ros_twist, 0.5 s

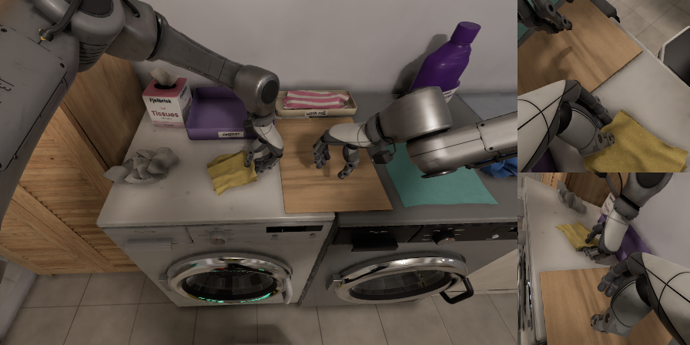R 545 -179 91, 0 0 -100, 69 72 0, 39, tips 14 23 134, 25 79 135, 6 78 136, -11 79 131. L 612 14 29, 0 52 -85, 1 85 52, 12, tips 16 -37 134, 25 -64 135, 6 -65 135, -11 -64 131. Base. Head 0 49. Camera 134 -2 547, 66 0 -76, 0 -100 0

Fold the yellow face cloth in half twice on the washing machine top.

right_twist: {linear: {x: 0.000, y: 0.000, z: 0.000}, angular: {x: 0.00, y: 0.00, z: 0.00}}
right_gripper: {position: 0.039}
right_thumb: {thumb_x: 0.000, thumb_y: 0.000, thumb_z: 0.000}
right_index: {index_x: 0.000, index_y: 0.000, index_z: 0.000}
right_middle: {middle_x: 0.000, middle_y: 0.000, middle_z: 0.000}
right_ring: {ring_x: 0.000, ring_y: 0.000, ring_z: 0.000}
left_twist: {linear: {x: 0.000, y: -0.021, z: 0.055}, angular: {x: -0.49, y: 0.00, z: 0.00}}
left_gripper: {position: 0.025}
left_thumb: {thumb_x: -0.001, thumb_y: 0.014, thumb_z: 0.000}
left_index: {index_x: 0.000, index_y: -0.016, index_z: 0.000}
left_middle: {middle_x: 0.000, middle_y: -0.015, middle_z: 0.000}
left_ring: {ring_x: 0.000, ring_y: -0.016, ring_z: 0.000}
cmd_vel: {linear: {x: 0.000, y: 0.000}, angular: {z: 0.000}}
head: {pan: 0.00, tilt: 0.00}
